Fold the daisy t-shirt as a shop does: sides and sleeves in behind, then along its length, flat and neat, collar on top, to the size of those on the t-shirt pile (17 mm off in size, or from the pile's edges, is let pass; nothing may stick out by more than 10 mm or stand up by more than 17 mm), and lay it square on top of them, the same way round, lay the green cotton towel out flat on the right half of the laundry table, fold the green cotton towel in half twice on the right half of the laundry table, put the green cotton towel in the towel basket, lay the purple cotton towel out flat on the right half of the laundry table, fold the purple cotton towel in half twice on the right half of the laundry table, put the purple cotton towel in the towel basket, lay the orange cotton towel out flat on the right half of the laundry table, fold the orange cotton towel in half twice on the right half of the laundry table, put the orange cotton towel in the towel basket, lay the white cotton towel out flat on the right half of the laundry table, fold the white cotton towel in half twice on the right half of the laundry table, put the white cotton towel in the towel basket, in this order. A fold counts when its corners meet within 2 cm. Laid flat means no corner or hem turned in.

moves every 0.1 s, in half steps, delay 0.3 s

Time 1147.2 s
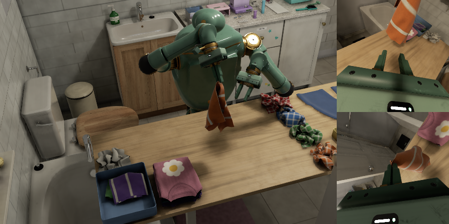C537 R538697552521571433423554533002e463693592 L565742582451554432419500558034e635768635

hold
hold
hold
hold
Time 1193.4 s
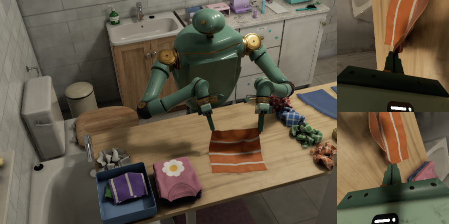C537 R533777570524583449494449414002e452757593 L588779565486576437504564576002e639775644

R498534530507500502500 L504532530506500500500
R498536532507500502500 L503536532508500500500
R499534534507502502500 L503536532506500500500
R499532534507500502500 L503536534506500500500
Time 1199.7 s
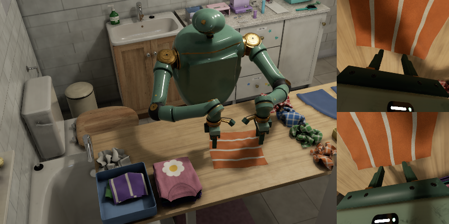C537 R533796565500600500501500400050e467758589 L589795567500600500498500600050e627759625

R501524502 L495530497
R500530500500502500500 L495534495500502500500
R500532500 L495534495
R498530501 L495532497
R499522502 L498526501
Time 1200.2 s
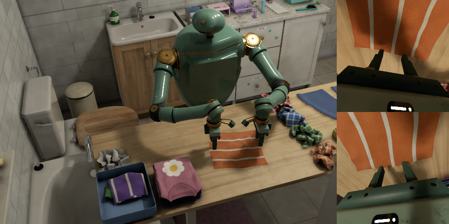C537 R533799566500600501501501400050e467761590 L589799566500600500498500600050e626762626

R499514502 L501516502
R500508500498502501500 L501512502
R498508501 L499510502e493514504
R498508501500500500500 L499508502
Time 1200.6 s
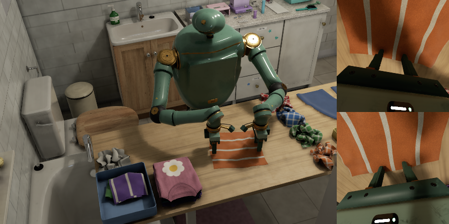C537 R533805565500600501500501400050e467765592 L588806565500600501499499600050e623766627

R498504501
L499508502500502500500
hold
L499508502500500500500
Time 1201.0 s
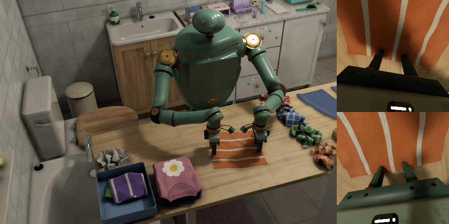C537 R533807565500600500500500400050e467766593 L588807566500600500499500600050e623768627

hold
hold
R500502500500500500497 L499508502500500500497
hold
R500502500500500500497 L499508502500500500497
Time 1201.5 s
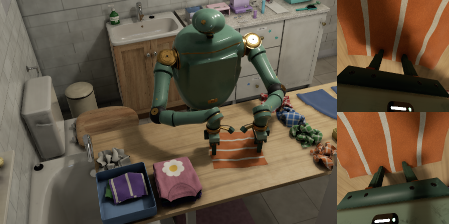C537 R533807566500600500500500400050e467766593 L588807566500600500499500600050e622768627

hold
R500502500500500500497 L500508500501500502497
hold
R500502500500500500497 L500508500500500500497
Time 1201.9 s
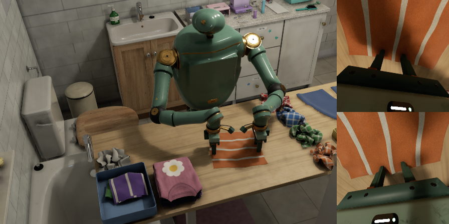C537 R533807565500600500500500400044e467766593 L588807566500600500499500600045e622768627

hold
R500502500500500500497 L499508502500500500497
hold
R500502500500500500497 L501508502500500500497
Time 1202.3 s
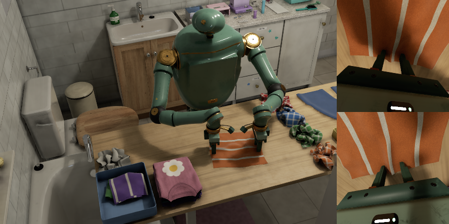C537 R533807566500600500500500400038e467766593 L588807566500600500500500600039e622768627

hold
R500502500500500500497 L501508502500500500497
hold
R500502500500500500497 L500508500500498500497
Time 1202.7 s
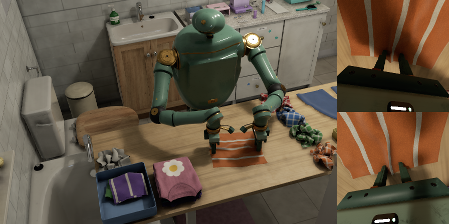C537 R533807566500600500500500400032e467766593 L588807566500600500500500600033e622768627

hold
R500502500500500500497 L501508502500500500497
hold
R500502500500500500497 L501508502501500502497
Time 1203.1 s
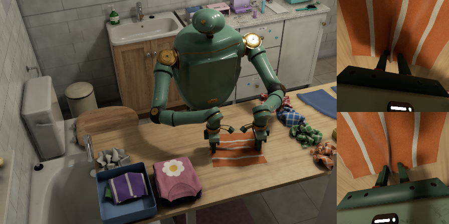C537 R533807566500600500500500400026e467766593 L588807566500600500499500600028e622768627

hold
R500502500500500500497 L500508500500500500497
hold
R500502500500500500497 L501508502500500500497
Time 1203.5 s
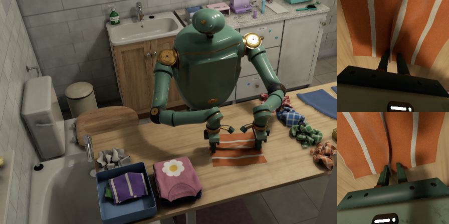C537 R532807566500600500500500400020e467766593 L588807566500600500499500600022e623768627

hold
R500502500500500500497 L501508502500500500497
hold
R500502500500500500497 L500508500500500500497
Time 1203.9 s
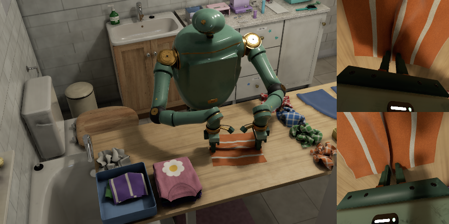C537 R532807566500600500500500400015e467766593 L588807566500600500499500600017e623768627

hold
R502502499500500500497 L501508502502500499497
hold
R500502500500500500497 L499508502500500500497
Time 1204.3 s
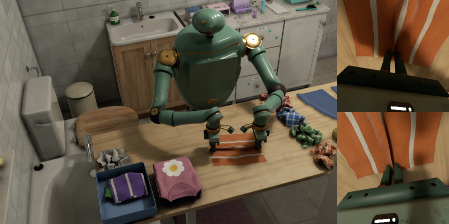C537 R532807566500600500500500400008e467766593 L588807566500600499500501600012e623768627

hold
L499508502501500502497
R500502500500500500507
hold
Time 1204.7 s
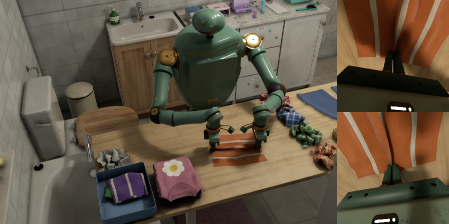C537 R533807566500600500500500400002e467766593 L588807566500600499500501600005e622768627

hold
hold
L499508502502500499507
hold
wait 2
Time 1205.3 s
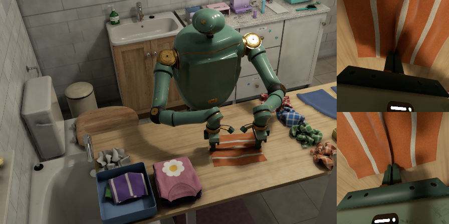C537 R533807566500600500499500400003e467766593 L588807566500600499500501600003e623768627

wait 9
R500494500 L499500502
R502486501 L499492502
R502476501 L501480502
R501468502 L500468500
R499462502 L500462500
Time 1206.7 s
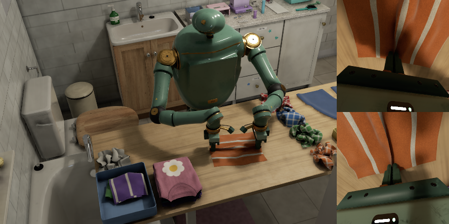C537 R532807565500600500499500400003e467766593 L588807566500600500500500600003e622768627

R498460501e501474489 L499458498
R499456498e503472487 L499454496
R501452496e504466484 L498448494
R500450494e502460485 L500446494
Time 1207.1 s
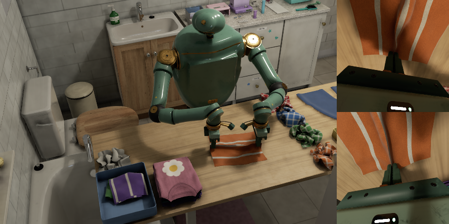C537 R533799566500600499500499400003e466760590 L588800565500600500500500600003e624763625

R499444490e502456485 L500444492
R499444490e502456485 L499446490498500501500e508448485
R498444486500502500500e504456486 L500446484498502501500
R499444482 L502444479498502501500
